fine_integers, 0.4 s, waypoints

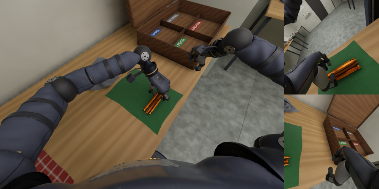R 504 -314 133, 0 0 -100, 99 10 0, 13, tips 17 27 106, 17 67 108, 7 44 74, -10 40 66, -21 39 59. L 403 -127 46, 0 0 -100, 68 74 0, 14, tips 17 -27 107, 17 -67 108, 6 -43 74, -10 -40 66, -22 -39 60. Base. Head -8 58. Camera 119 -10 542, 53 -7 -85, -14 -99 0
50405,-31385,13295,-21037,-23302,18,1302,1746,2737,10643,1745,6689,10800,654,4389,7448,-971,4035,6602,-2149,3853,5944,40289,-12716,4595,11390,29229,22,1366,1705,-2653,10662,1746,-6714,10763,620,-4324,7421,-1000,-4014,6591,-2155,-3922,5954,0,0,0,-1370,10099

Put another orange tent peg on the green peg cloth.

50399,-31293,13286,-21007,-23341,24,1356,1739,2728,10642,1746,6690,10795,654,4393,7462,-971,4034,6607,-2130,3855,5955,43166,-7008,7356,7496,30519,35,1389,1699,-2652,10661,1747,-6680,10776,620,-4329,7404,-1003,-4014,6580,-2131,-3922,5955,1,0,-8,-1364,10082
